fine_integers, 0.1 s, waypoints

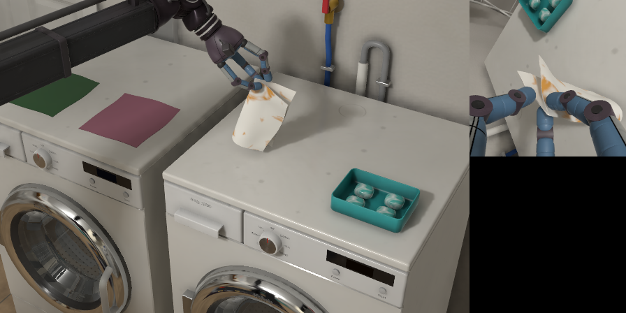R 444 -882 1051, -33 -60 -73, 36 63 -69, 11, tips 0 -23 146, 8 3 145, -9 1 145. Camera -920 -501 1867, 79 -19 -58, -24 -97 -1
44412,-88173,105130,-7086,-26744,10699,1065,0,-2316,14650,770,256,14522,-859,144,14524

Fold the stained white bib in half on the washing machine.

38593,-82613,105130,-8730,-26335,10995,0,0,-2230,14646,231,89,14305,-228,83,14301
